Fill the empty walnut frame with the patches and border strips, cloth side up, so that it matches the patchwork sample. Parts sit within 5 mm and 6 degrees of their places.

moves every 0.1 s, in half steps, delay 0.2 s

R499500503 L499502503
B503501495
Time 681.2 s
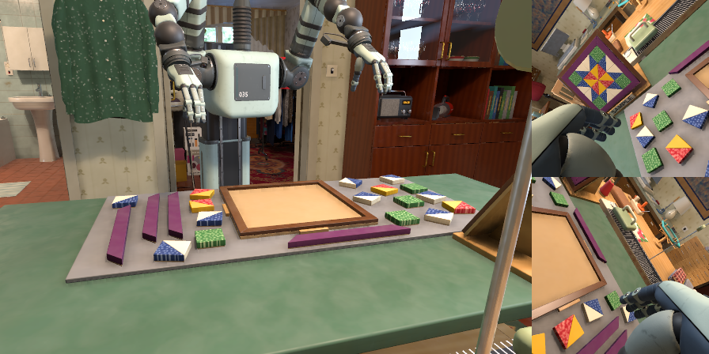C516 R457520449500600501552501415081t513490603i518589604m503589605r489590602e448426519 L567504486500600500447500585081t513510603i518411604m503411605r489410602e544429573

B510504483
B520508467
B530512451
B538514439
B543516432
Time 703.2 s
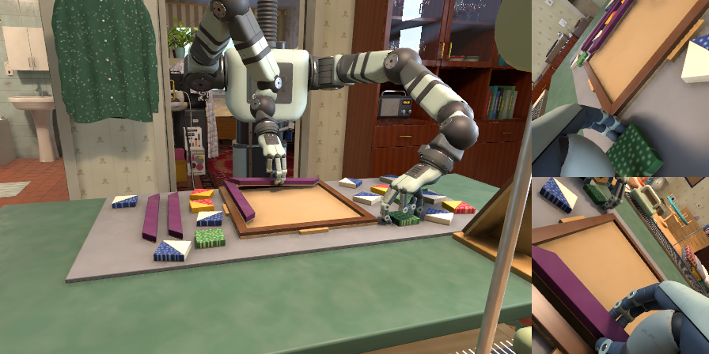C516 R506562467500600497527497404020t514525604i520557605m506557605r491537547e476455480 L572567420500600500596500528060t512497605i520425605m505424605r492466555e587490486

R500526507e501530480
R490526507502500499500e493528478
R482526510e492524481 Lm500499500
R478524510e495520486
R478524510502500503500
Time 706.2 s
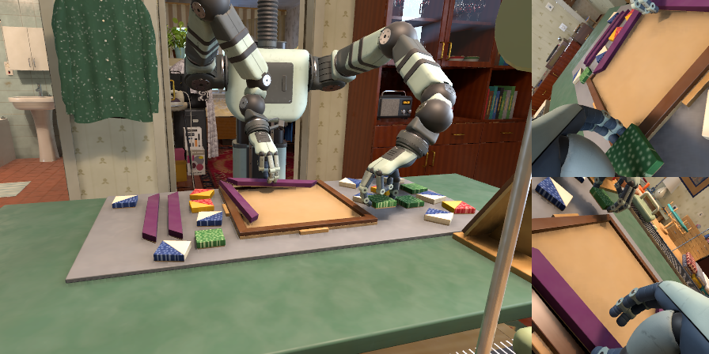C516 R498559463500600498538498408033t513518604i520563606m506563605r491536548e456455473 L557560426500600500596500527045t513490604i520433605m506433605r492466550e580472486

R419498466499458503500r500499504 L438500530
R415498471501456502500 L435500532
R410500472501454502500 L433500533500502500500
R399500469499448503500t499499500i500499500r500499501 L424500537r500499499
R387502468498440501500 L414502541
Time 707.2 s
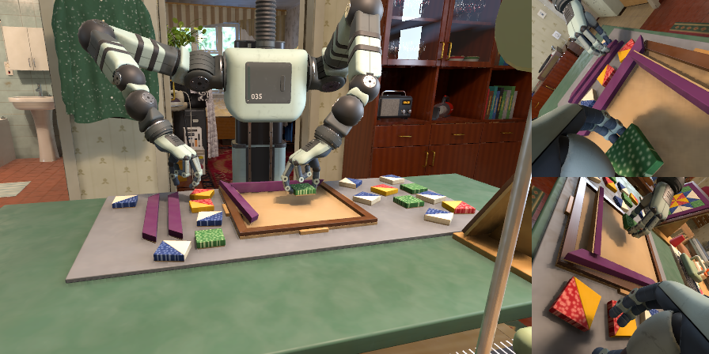C516 R446558445500600500597500476034t512516604i520562606m505563605r491534555e387474497 L517560444500600500596500527045t513490604i520433605m506433605r492464547e558458487

R384504480498440501500 L414500541
R411504486500452500500 L433500533
R443504491501468502500 L458500524
R474504498499484503500 L480502514
R494502502
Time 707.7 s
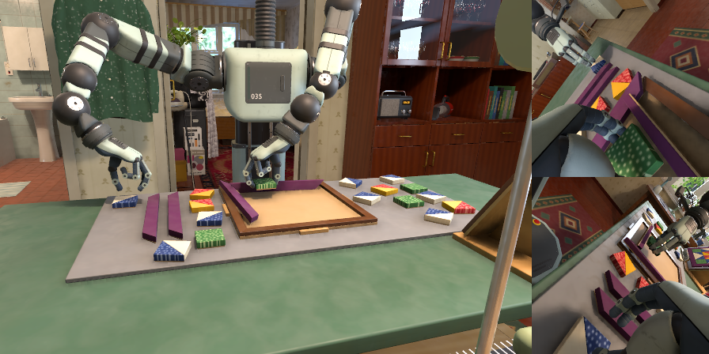C516 R420559440501600500598499522034t512516604i520562606m505563605r491534555e394471489 L497560453501600500597499526045t513490604i520433605m506433605r492464547e546455489

hold
hold
L501500502
hold
L503500501
R504502502 L506502501
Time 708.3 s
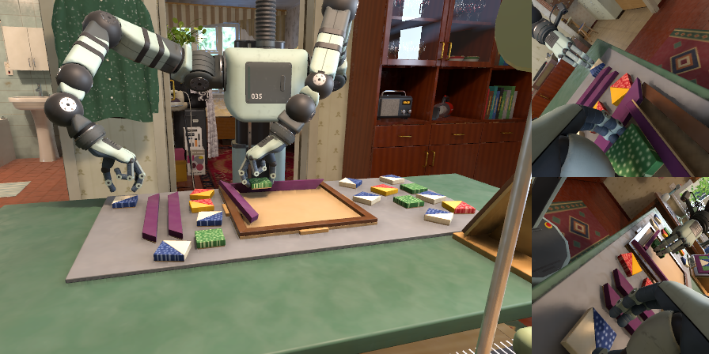C516 R419559439500600500597500524034t512516604i520562606m505563605r491534555e395471489 L496560454500600500597500526045t512490604i520433605m506433605r492464547e546455489

L506502501
hold
hold
R520492508500510500500t500502500i500498500m500498500 L503482498
R545486513500522500500t500504500i499497500 L507464493
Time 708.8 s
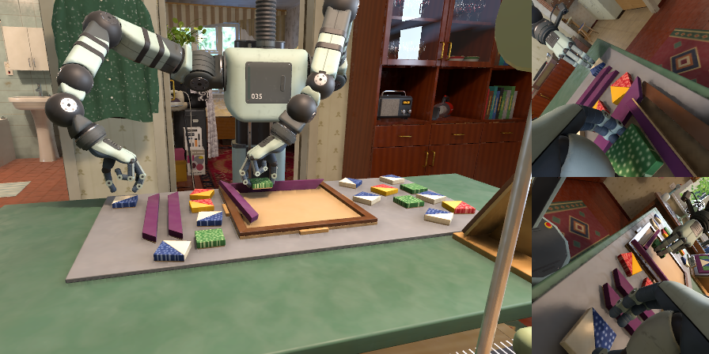C516 R420559439500600500597500524034t512516604i520562606m505563605r491534555e395471488 L497560453500600500597500526045t512490604i520433605m506433605r492464547e546455489

R581486522500540500500t500501500i500499500m500499500 L521470498
R610492529502556499500t500502500i500498500m500499500e458522545 L541488503
R625494531502564499500t500499500i500501500 L574496505
R625496531500564500500 L600496505
R628498531499566498500i500501500 L614496507t503481497m499509498
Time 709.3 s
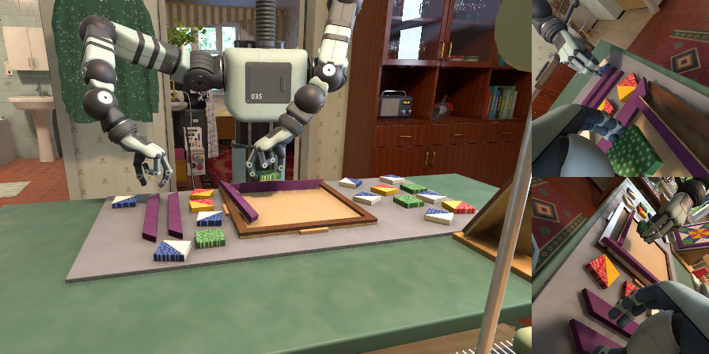C516 R441557445500600501599500485029t513518604i520560606m505561605r491534555e387473498 L505554453500600500597500526045t512490604i520433605m506433605r492464547e552451491

R628500531499566498500 L617496508
R626500533499566498500 L615496509
R625500534499564498500 L610498509
R613500532501558497500e638448411 L599498507t500482497
R602500529501550497500e661448424 L589496507
